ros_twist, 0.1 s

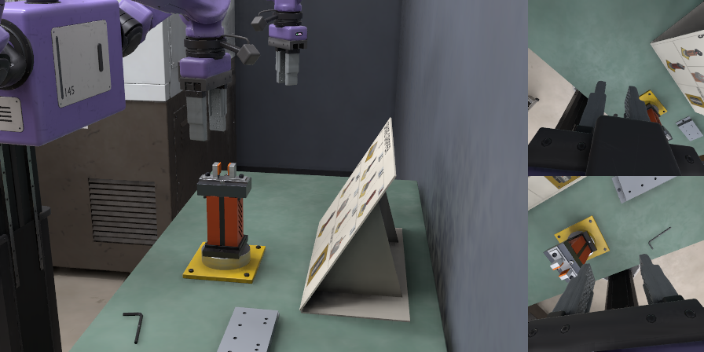R 442 -133 323, 1 1 -100, -12 -99 -1, 60. L 459 337 332, 0 0 -100, 72 -69 0, 28. Base. Camera 838 -1147 593, -27 91 -31, 96 28 0

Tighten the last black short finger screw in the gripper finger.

right_twist: {linear: {x: 0.000, y: 0.000, z: 0.000}, angular: {x: 0.00, y: 0.00, z: 0.00}}
right_gripper: {position: 0.060}
left_twist: {linear: {x: 0.000, y: 0.000, z: 0.000}, angular: {x: 0.00, y: 0.00, z: 0.00}}
left_gripper: {position: 0.028}
cmd_vel: {linear: {x: 0.000, y: 0.000}, angular: {z: 0.00}}
